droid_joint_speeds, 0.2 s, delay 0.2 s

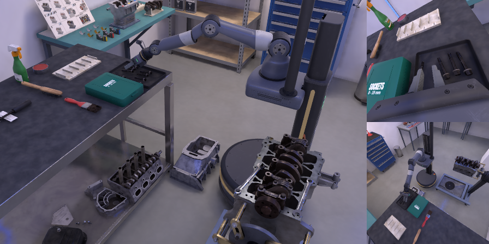R joints -17 84 28 1 16 -168, 860 241 862, 75 23 -62, 15 -97 -18, 24. Torso joints 530. Base. Camera -300 1773 1864, 37 -71 -60, -88 -47 2

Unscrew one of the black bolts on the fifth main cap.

[0.00, -0.35, 0.06, 0.01, 0.43, 0.73, 0.78, 0.000, 0.000, 0.000, 0.00]
